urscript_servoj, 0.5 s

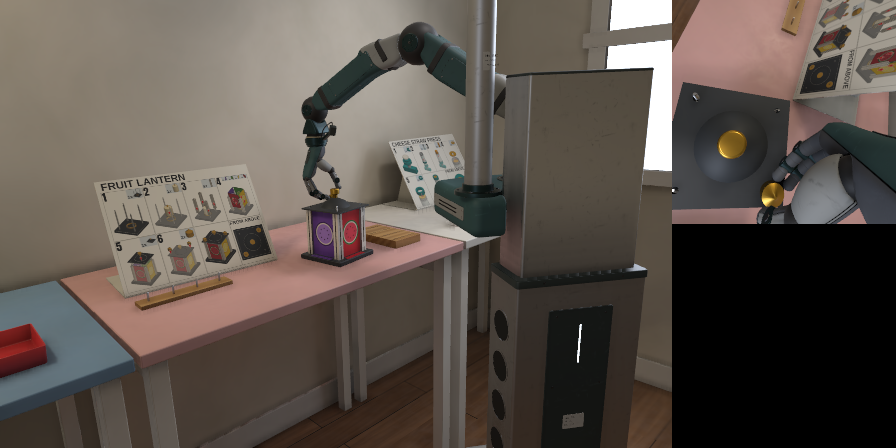R joints -47 46 74 60 -48, 456 402 180, 6 -60 -80, -7 80 -60, 29, tips 16 25 125, 21 69 125, 4 69 126. Torso joints 691. Base. Camera -990 573 437, 96 -12 -24, -14 -99 -4
servoj([-0.8192, 0.8097, 1.2875, 1.0430, -0.8427])
rq_move(177)
set_thumb([0.016, 0.025, 0.125])
set_index([0.021, 0.069, 0.125])
set_middle([0.004, 0.069, 0.126])
set_torso([0.691])
set_base([0.000, 0.000, 0.0000])

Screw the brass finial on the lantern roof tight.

servoj([-0.8448, 0.7719, 1.3666, 1.0004, -1.2927])
set_base([0.000, 0.000, 0.0001])
